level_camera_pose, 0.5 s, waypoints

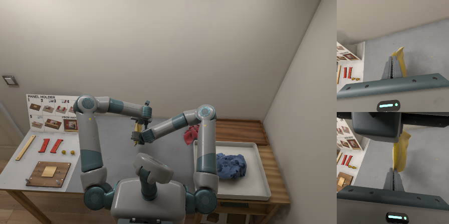R -200 1161 912, -41 77 49, 90 43 8, 3. L -196 1111 1031, -30 81 50, 95 32 5, 3. Base. Camera 1349, 1 70 71, 100 -2 0
R450790478459577549590543508003 L451778508470581550595532505003 B500500500

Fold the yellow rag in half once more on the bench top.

R452794489470564571594532511000 L452774514487568572599515503000
